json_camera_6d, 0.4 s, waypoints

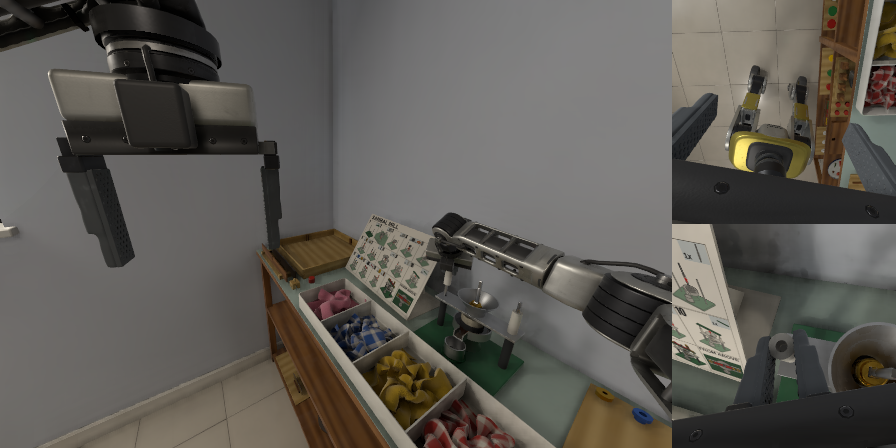R 340 136 672, 36 60 72, 82 17 -55, 17. L -119 15 198, 0 95 30, 96 -9 28, 110. Base. Camera 1389, 0 -95 -30
{"right": {"position": [0.340, 0.136, 0.672], "rotation": [0.449, -0.784, 0.429, 0.819, 0.170, -0.547], "gripper": 0.017}, "left": {"position": [-0.119, 0.015, 0.198], "rotation": [-0.294, -0.287, 0.912, 0.956, -0.088, 0.281], "gripper": 0.110}, "base": [0.000, 0.000, 0.000]}

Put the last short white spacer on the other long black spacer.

{"right": {"position": [0.340, 0.172, 0.682], "rotation": [0.449, -0.784, 0.429, 0.819, 0.168, -0.549], "gripper": 0.000}, "left": {"position": [-0.118, 0.015, 0.198], "rotation": [-0.295, -0.287, 0.912, 0.956, -0.088, 0.281], "gripper": 0.110}, "base": [0.000, 0.000, 0.000]}
